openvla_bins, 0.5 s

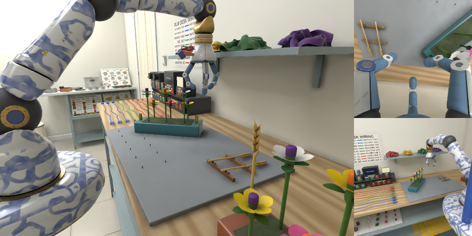R 89 -103 723, 0 97 26, -4 -26 96, 59, tips 0 -47 147, 28 16 135, -29 17 136. Base. Camera 323, -3 -96 -28

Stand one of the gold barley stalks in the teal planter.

137 145 109 126 199 149 53 128 141 118 123 124 128 135 124 128 128 128 128
